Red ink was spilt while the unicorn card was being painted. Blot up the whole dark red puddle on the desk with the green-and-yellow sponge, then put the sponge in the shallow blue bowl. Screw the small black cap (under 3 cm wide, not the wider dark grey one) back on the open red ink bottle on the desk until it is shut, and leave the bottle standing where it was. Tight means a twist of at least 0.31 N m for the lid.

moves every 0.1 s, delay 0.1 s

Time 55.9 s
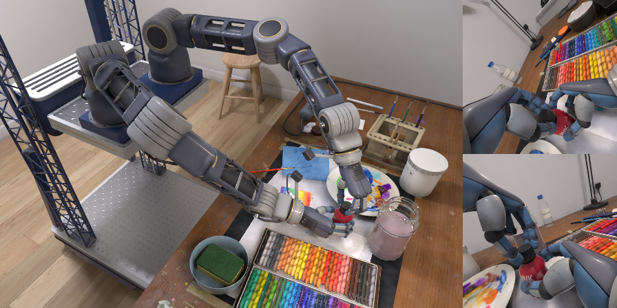C542 R570676382586534539541499409039t513513605i520564605m506565605r491536547e463603385 L570664382500600499458501591024t514481605i521445606m504444605r492465548e530599480

Lt499507499i499490499r500501504
Lt499504500i499494499m501495500r500501505
Lt499500500i499498500r500501505
L499500500500493500500e499499498
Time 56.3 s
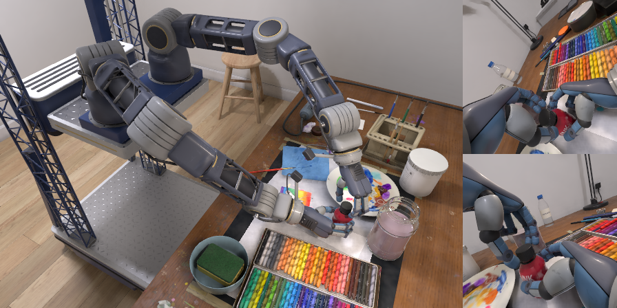C542 R570676382586534539541499409039t513513605i520564605m506565605r491536547e463603385 L571664382500600499458501591039t513487604i520436605m505437605r492466552e530599480

L499500500500480500500r500500502
L498499500501470500500r500500501
L499498500500463500500r500500501
L500498501500459500500
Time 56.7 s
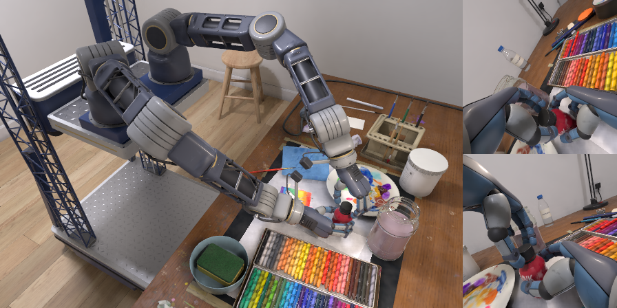C542 R570676382586534539541499409039t513513605i520564605m506565605r491536547e463603385 L570664382500600500431500573037t513486604i520435605m505436605r492466555e527594476

L500498501500458500500
L499499500500459500500
L499499500500472500500
hold
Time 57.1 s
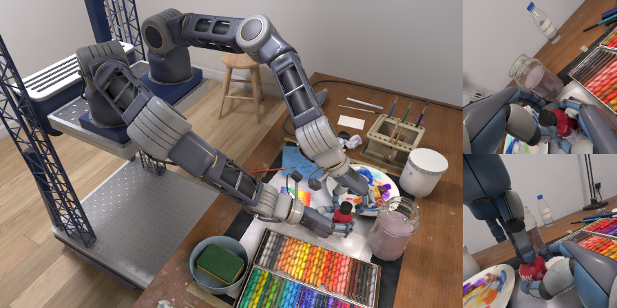C542 R570676382586534539541499409039t513513605i520564605m506565605r491536547e463603385 L570664382500600500403500522037t513486604i520435605m505436605r492467555e519591464

R499502502
L498499501
hold
hold
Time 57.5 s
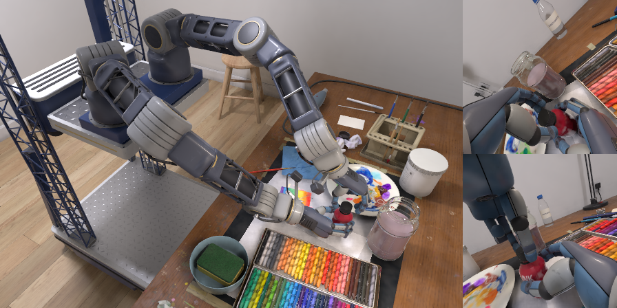C542 R570676382586534539541499409039t513513605i520564605m506565605r491536547e463603385 L570664382500600500402500518037t513486604i520435605m505436605r492467555e517592462

Lt500496500i500505500m500504500
hold
R499502501 L499499501t500496500i500505500m500504500
Lt500497500i500505500m500504500
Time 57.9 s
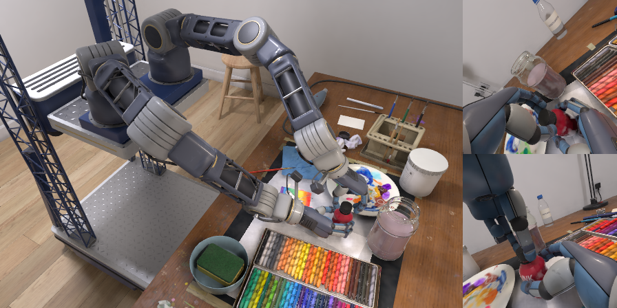C542 R570676382586534539541499409039t513513605i520564605m506565605r491536547e463603385 L570664382500600500402500518030t513482604i520440605m505440605r492467555e517592462

Lt500497500i500505500m500504500
Lt500497500i500505500m500504500
R499502502 Lt500497500i500505500m500504500
Lt500502500i499500500m500502500
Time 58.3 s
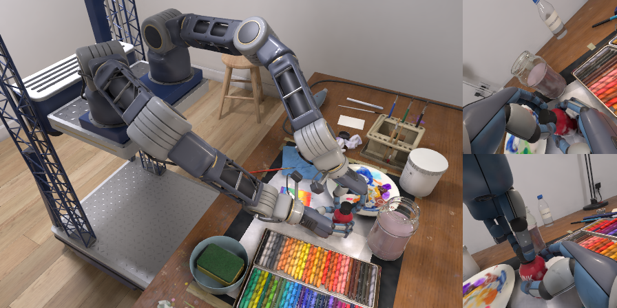C542 R570676382586534539541499409039t513513605i520564605m506565605r491536547e463603385 L570664382500600500402500518024t513480604i520445606m505444605r492467555e517592462

Lt501490498i499505498m500504498r500500499
Lt502476493i498511496m500510496r500500498
Lt504467486i498517494m499515493r500500497
hold
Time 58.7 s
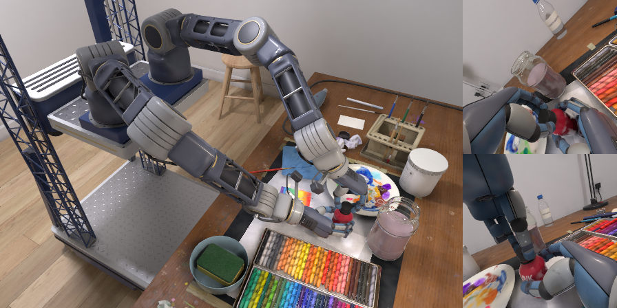C542 R570676382586534539541499409039t513513605i520564605m506565605r491536547e463603385 L570664382500600500402500518020t513478604i520446605m505445605r492466554e517592462

Lt504468486i497518493m500517492r500500498
Lr500500498
Lr500500498
hold
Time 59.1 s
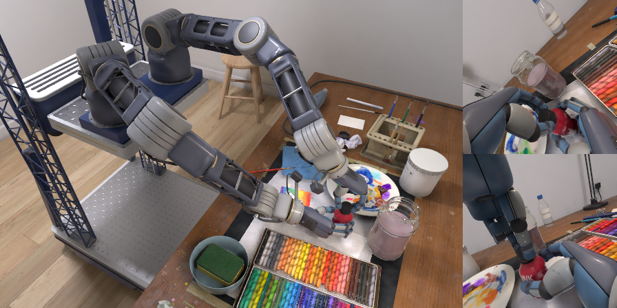C542 R570676382586534539541499409039t513513605i520564605m506565605r491536547e463603385 L570664382500600500402500518020t513478604i519446605m506445605r492466551e517592462

L499499500r500500498
hold
hold
Lr500499498
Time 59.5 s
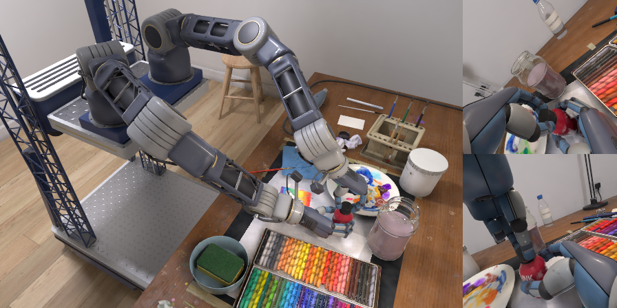C542 R570676382586534539541499409039t513513605i520564605m506565605r491536547e463603385 L570664382500600500402500518020t513478604i519446605m507445605r492466549e517592462

L499499500500502500500
L499499500500514500500
L499499500499528500500
L499499501499536500500t503470487i498516494m498516493r500499499
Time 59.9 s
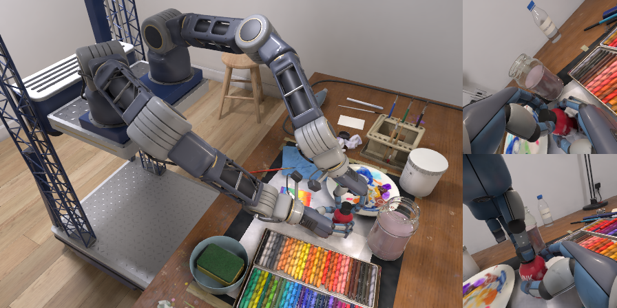C542 R570676382586534539541500409039t513513605i520564605m506565605r491536547e463603385 L570664382500600500405500532020t513478604i519446605m507445605r492465547e518592464

L499499501500538500500t503472489i499515495m498514494
L499500500500537500500t502469486i498517494m498515493r500499500
L498500500499535500500t499468485i498518493m499515493r500499500
L498500501499525500500
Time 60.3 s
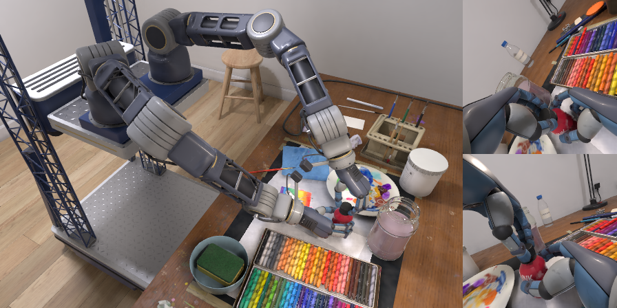C542 R570676381586534538541499409039t514513605i520564605m506565605r491536547e463603385 L570664382500600500435500576019t519477604i520445605m505447604r492464547e526592475

L499500501500512500500t494468486
Rt499535488i499483496m498482495
hold
Lt491469486i496517494
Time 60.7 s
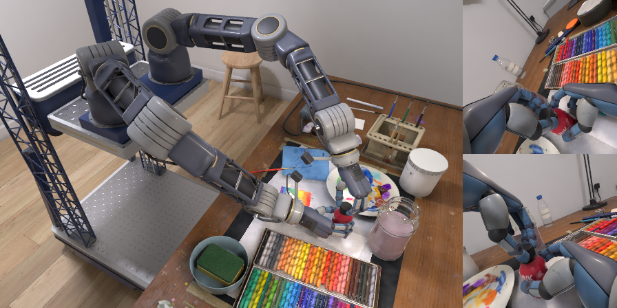C542 R570676382586534538541499409039t513513605i521564605m505565605r491536547e463603385 L571664382500600499448501586018t521477604i521446605m505447604r492464547e529596478

L498499500500504500500
L498499500500509500500
L498500501500508501500t490469486
hold
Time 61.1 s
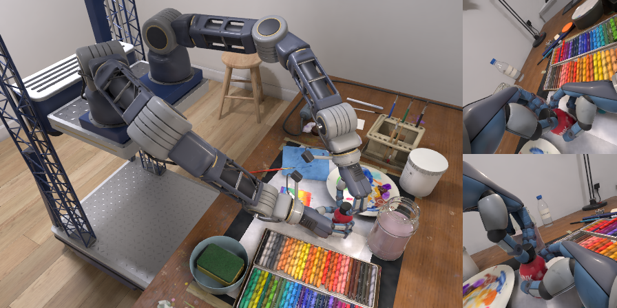C542 R570676382586534538541499409039t513513604i521564605m505565605r491536547e463603385 L571664382500600499455501589018t521477604i520446605m505447604r492464547e529598479

Lt489469485
hold
Lt492471487i498516494m500512494
Lt496487496i499507498m500506498
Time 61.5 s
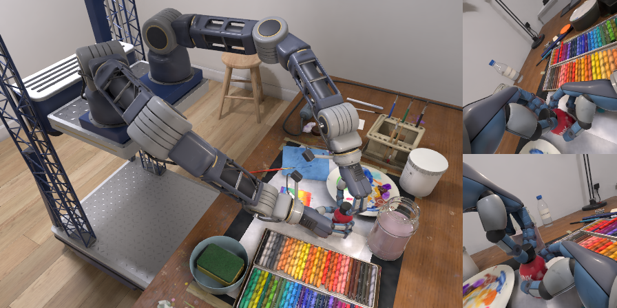C542 R570676382586534538540499409039t513513604i521564605m505565605r491536547e463603385 L570664382500600499455501590018t520477604i520446605m505447605r492464547e529599479

Lt500501500i500499500m500499500
Lt500503500i500497500m500497500
Lt499504500i500496500m500495500
Lt497509500i500491500m500490500r500501503
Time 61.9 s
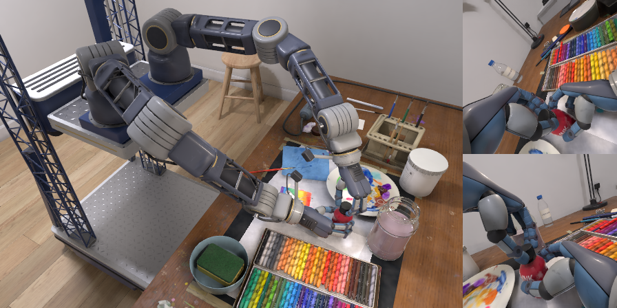C542 R570676382586534538541499409039t513513604i521564605m505565605r491536547e463603385 L570664382500600499456500590022t521479604i520444606m505444605r492464547e529599479

Lt494507501m501490501r500502505
Lt494504501m500494501r500502506
Lt495501500m500499500r500501505
L500498501500491500500r500500504
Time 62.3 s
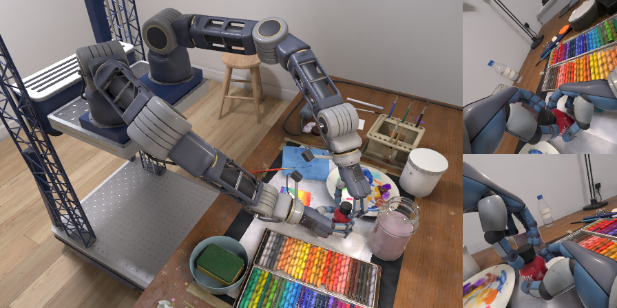C542 R570676382586534539541499409039t513513604i521564605m505565605r491536547e463603385 L570664382499600499456500590038t515486605i520436606m505435606r492466552e529599479

L499499501500477500500
L498499500500469500500t499500500e489479484
L499499501501464500500
L499499501500458500500
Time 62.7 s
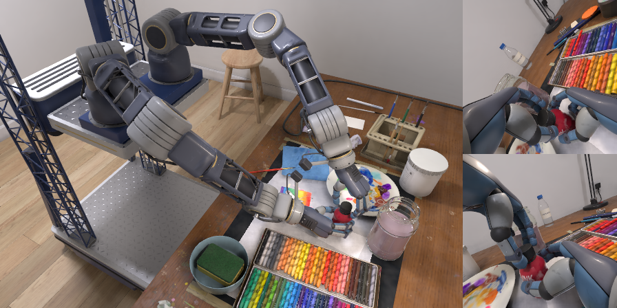C542 R570676382586534539541499409039t513513604i521564605m505565605r491536547e463603385 L570664382499600500429500570038t513486604i520435606m505436605r492466555e527593476

L498498500500463499500
L499498500500480499500
hold
L499499501
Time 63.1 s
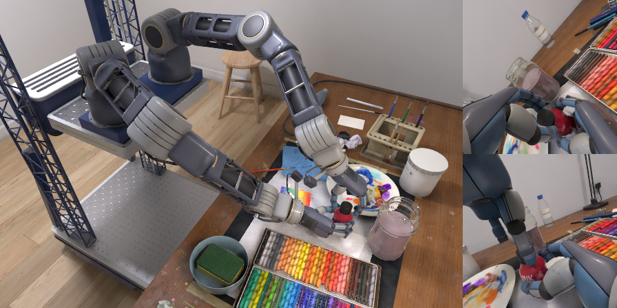C542 R570676382586534539541499409039t513513604i521564605m505565605r491536547e463603385 L570664382500600499407500536038t513486604i520435606m505436605r492466555e520590466

hold
Lt500498500i500503500m500502500
L500499501t500495500i500506500m500505500
L501499501
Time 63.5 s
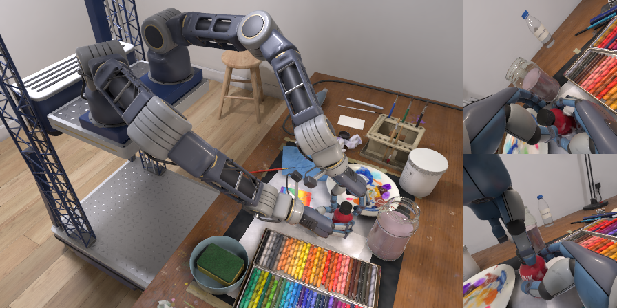C542 R570676382586534539541499409039t513513604i521564605m505565605r491536547e463603385 L570664382500600500407500536034t513484604i520438606m505438605r492466555e520590466

L501499501t500496500i500506500m500505500
Lt500496500i500506500m500505500
Li500506500m500505500
Lt500496500i500506500m500505500
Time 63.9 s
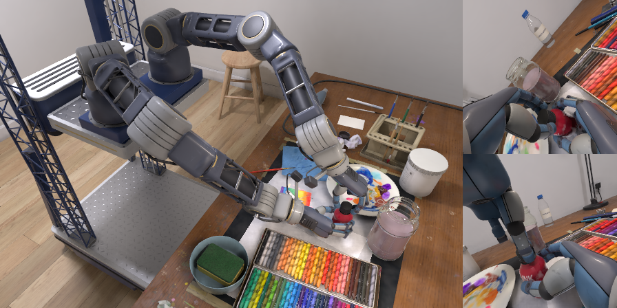C542 R570676382586534539541499409039t513513604i521564605m505565605r491536547e463603385 L570664382500600500407500536024t513480604i520444606m505443605r492466555e520590466

Lt500493499i499504499m500503499
Lt501482495i498509497m500507497r500500498
Lt502472489i498514494m500513494
Lt503470487i498516493m500514493r500500498
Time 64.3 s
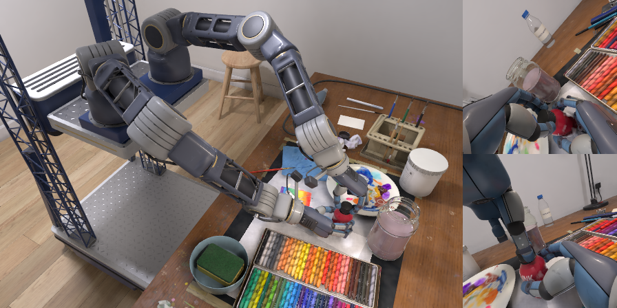C542 R570676382586534539541499409039t513513604i521564605m505565605r491536547e463603385 L570664382500600500407500536020t513478604i520446606m505444605r492466554e520590466

Lt503469486i498517493m499517492r500500498
Lt503469486r500500498
Ri497482495m500482495 L500499501500511500500t503468486i496517494r500500498
L500499501500527500500t503468485m500518492r500500498
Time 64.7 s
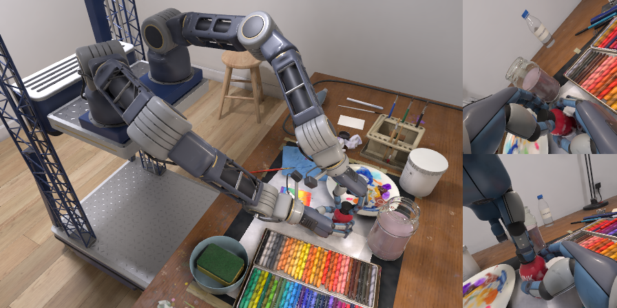C542 R570676382586534539541499409039t513513604i521564605m505565605r491536547e463603385 L570664382500600500407500538018t514477604i521448605m504445605r492466552e520590466

L500499501500536500500i496517493r500500498
L499499501500538500500t500468485i498518493m501516493r500500498
L499498501499528500500t496468485i498519492r500499498
L498498500499513500500
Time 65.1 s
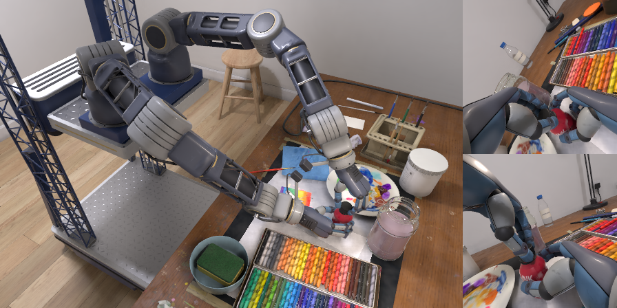C542 R570676382586534538541499409039t513512604i520563605m506565605r491536547e463603385 L571664382500600500436500577017t523476604i519446606m505448605r492466549e526592475

Lt489469485i498520492m500513493r500499498
hold
Lt488469485r500499499
R499499501500500500500
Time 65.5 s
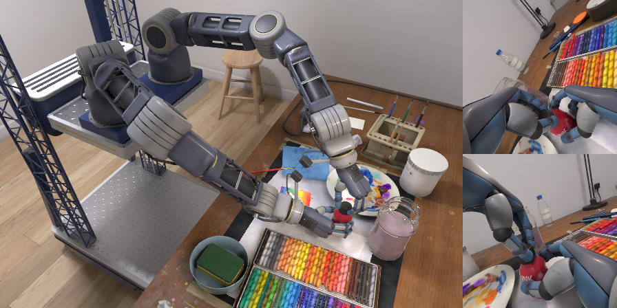C542 R570676382586534538541499409039t513512604i520563605m506564605r491536547e463603385 L570664382501600499441501580016t523476604i518447605m506447605r492464547e528594477

L499498501t487469485
hold
Lt487469485i499518493
R499500500
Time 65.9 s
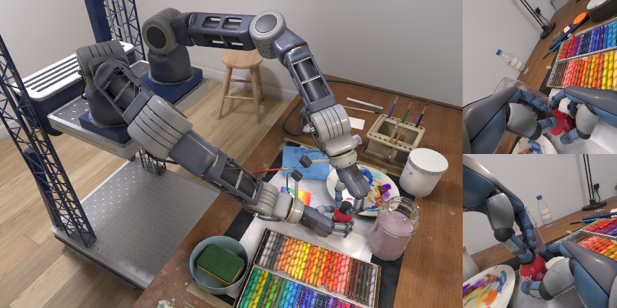C542 R570676382586534538540499408039t512512604i520563605m505564605r491536547e464603385 L570664382500600499441501580016t519476604i519449605m506446605r492464547e527594477

Lt488469485i499515494m499515493
R499499501500500500500
hold
Lt488469485i498512495
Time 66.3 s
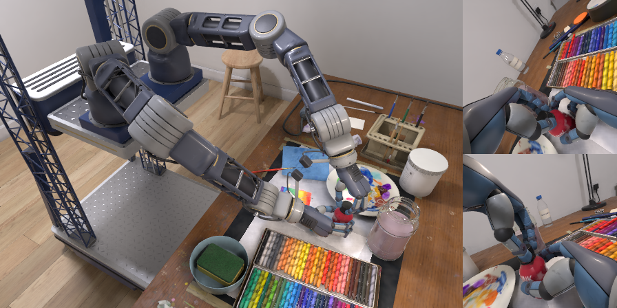C542 R570675382586534537539499408039t512512604i520563605m505564605r491536547e464602385 L570664382500600499440500580015t518476604i521450605m506446605r492464547e527594477

hold
Rt500523495i499489498m500489498 Lt495480493i498507498m499511496
Rt500504500i500498500m500498500 L501500502500501500500t504499500i501494503m499504499
Rt499498500i500501500m500501500 Lt506505501i502489503m500501499
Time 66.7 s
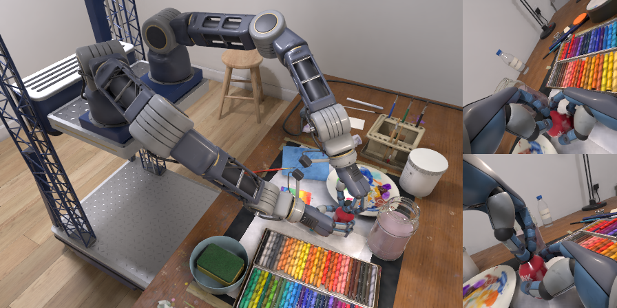C542 R570675382586534537540499408040t513512605i520564606m505565605r491536547e464602385 L570664382500600499441501580010t513473603i519458602m506443606r492464547e527594477

Rt499496500i500503500m500503500 Lt504506500i502489502m500499499
Rt499492500i500507500m500507500r500499501 Lt502509500i501486501m500494499r500501501
Rt500484499i500518499m500518499r500499504 Lt498518500i500481501m500483499r500501504
Rt500489500i500513500m500512500r500499504 Lt496514501i499485501m500488500r500502505
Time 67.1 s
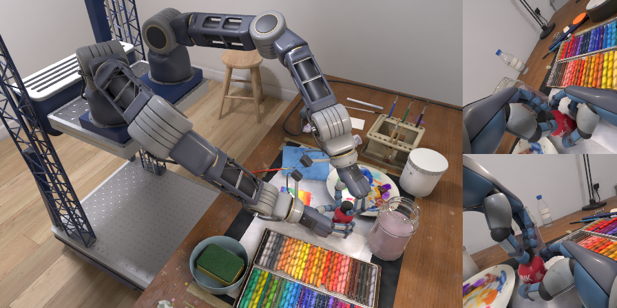C542 R570676382586534538540500408052t512505605i520570606m505570605r491536548e464602385 L570664382500600499441500581028t517481604i521443605m506440605r492464548e528594477

Rt500495500i500506500r500499505 Lt496507500r500502505
Rt500501500r500499504 Li499497500m499500500r500501504
Ri500499500r500499504 Lr500500503
R496498499500499500500 L499495501r500500502
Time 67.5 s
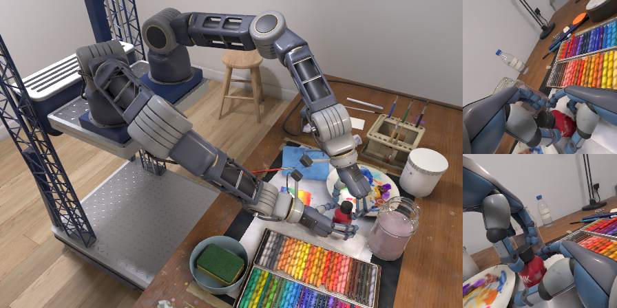C542 R570676382586534538540500408070t512498605i520580606m506581605r491534554e464602385 L570664382500600499441500581049t513491604i520431606m505430605r492466554e528594477

R488497495500498500500 L499484501
R480494491 L499472503
R474489488 L498463509
R471485487 L497460518
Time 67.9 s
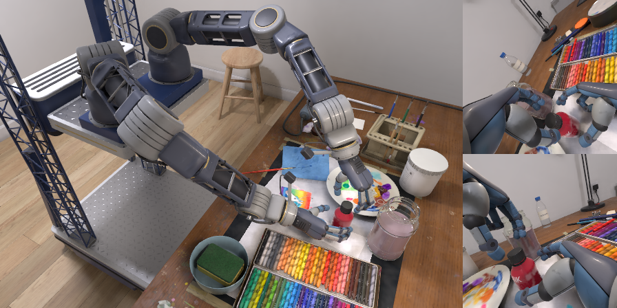C542 R564674379585534539542500409069t512498604i520580606m506581605r491534555e460601382 L570656383500600499441501581049t513491604i520431606m505430605r492466555e528591478

R471481487 L495464528
R474480488 L494470532
R479481490 L495476529
R484486493 L496483521
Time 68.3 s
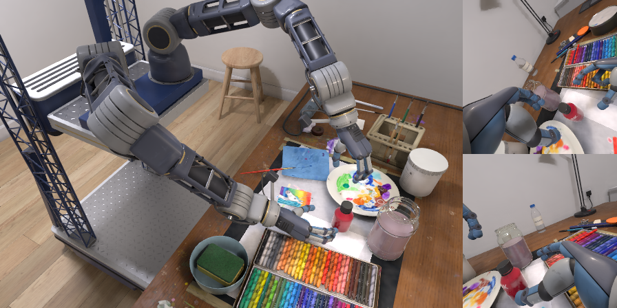C542 R552667374586534539542500409069t512498604i520580606m506581605r491534555e449593378 L569642394500600499441501581049t513491604i520431606m505430605r492466555e529577490

R492492497
R497497500 L498497503
L499499501
hold
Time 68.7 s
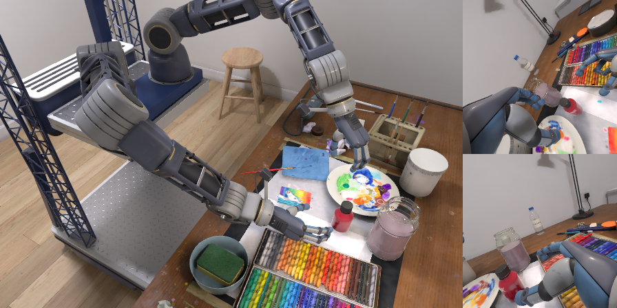C542 R549664372585534539542500409069t512498604i520580606m506581605r491534555e445589377 L568639398500600499441500581049t513491604i520431606m505430605r492466555e529573495

hold
hold
hold
hold
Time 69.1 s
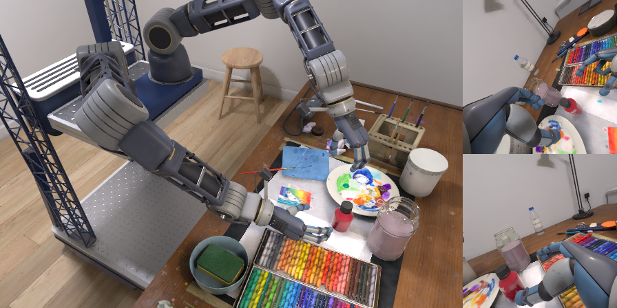C542 R549664372585534539542500409069t512498604i520580606m506581605r491534555e445589377 L568639398500600499441500581049t513491604i520431606m505430605r492466555e529573495

hold
hold
hold
hold
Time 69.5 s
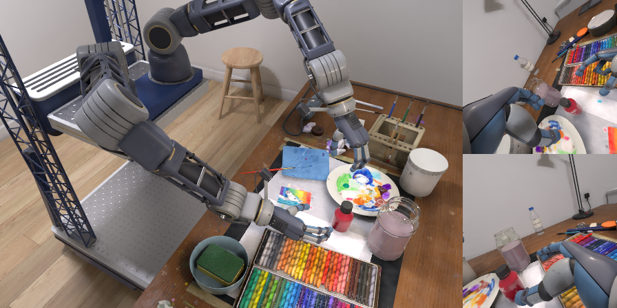C542 R549664372585534539542500409069t512498604i520580606m506581605r491534555e445589377 L568639398500600499441500581049t513491604i520431606m505430605r492466555e529573495

done
